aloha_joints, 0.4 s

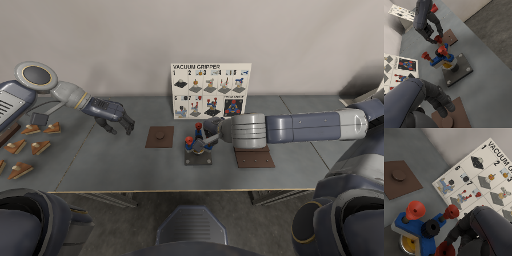R joints 40 98 -88 132 59 -77 75, 378 -68 163, 4 -4 -100, 93 38 3, 8, tips 15 30 124, 15 64 125, 7 44 67, -10 41 60, -22 40 54. L joints 77 91 -78 99 125 -84 -61, 390 263 202, 0 0 -100, -9 100 0, 35, tips 16 -22 125, 24 -72 126, 7 -72 125, -10 -40 66, -21 -39 60. Torso joints 549. Base. Head 0 52. Camera 108 1 583, 61 0 -79, 0 -100 0
[1.343, 1.580, -1.354, 1.729, 2.178, -1.467, -1.058, 0.37, 0.016, -0.022, 0.125, 0.024, -0.072, 0.126, 0.007, -0.072, 0.125, -0.010, -0.040, 0.066, -0.021, -0.039, 0.060, 0.694, 1.710, -1.533, 2.299, 1.035, -1.346, 1.301, 0.09, 0.015, 0.030, 0.124, 0.015, 0.064, 0.125, 0.007, 0.044, 0.067, -0.010, 0.041, 0.060, -0.022, 0.040, 0.054, 0.549, 0.000, 0.000, 0.000, 0.000, 0.908]

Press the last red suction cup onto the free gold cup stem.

[1.343, 1.579, -1.355, 1.730, 2.177, -1.466, -1.058, 0.37, 0.015, -0.022, 0.125, 0.024, -0.071, 0.126, 0.006, -0.072, 0.125, -0.010, -0.040, 0.065, -0.021, -0.039, 0.060, 0.695, 1.716, -1.518, 2.296, 1.051, -1.351, 1.293, 0.00, 0.015, 0.046, 0.119, 0.018, 0.048, 0.120, 0.007, 0.045, 0.065, -0.011, 0.042, 0.058, -0.022, 0.041, 0.054, 0.549, 0.000, 0.000, 0.000, 0.000, 0.908]
